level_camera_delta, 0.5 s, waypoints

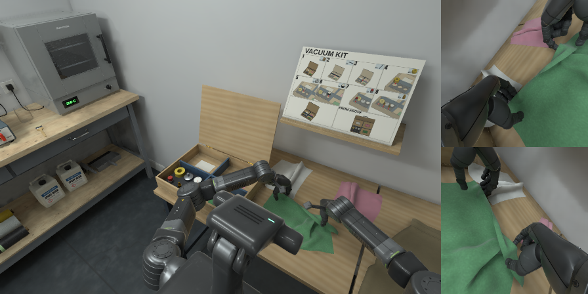R 376 875 625, 0 100 0, 24 0 97, 20, tips 15 23 124, 15 71 125, 7 44 73, -10 41 63, -22 40 57. L 231 872 756, 0 100 0, -87 0 -49, 33, tips 15 -22 124, 21 -71 125, 4 -69 125, -13 -70 122, -28 -72 109. Base. Camera 903, -3 60 80, 100 6 0

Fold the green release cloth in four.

R501496502500500500499t500501500i500499500m500500500r500499503l500500502 L502497503500500500499t500499500i500500500m500498500r500499500l500500500 B500499500
